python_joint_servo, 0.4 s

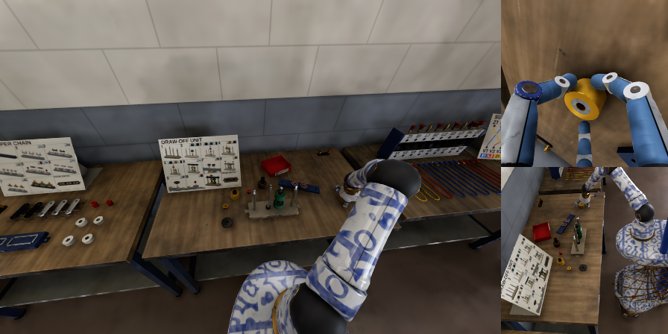R joints 47 51 11 92 -52 19 -78, 518 -415 882, 25 -37 -90, 16 93 -34, 58, tips 0 -19 147, 15 9 146, -65 37 147. Torso joints 591. Base. Camera 23 144 1621, 73 -6 -68, -8 -100 0
arm.servo_j([0.816, 0.885, 0.190, 1.597, -0.905, 0.334, -1.368])
arm.gripper.move(0.058)
arm.move_thumb(0.000, -0.019, 0.147)
arm.move_index(0.015, 0.009, 0.146)
arm.move_middle(-0.065, 0.037, 0.147)
torso.move(0.591)
base.move(0.000, 0.000, 0.000)

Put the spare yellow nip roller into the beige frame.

arm.servo_j([0.811, 0.885, 0.189, 1.595, -0.904, 0.336, -1.365])
arm.gripper.move(0.057)
arm.move_index(0.015, 0.009, 0.147)
arm.move_middle(-0.061, 0.035, 0.148)
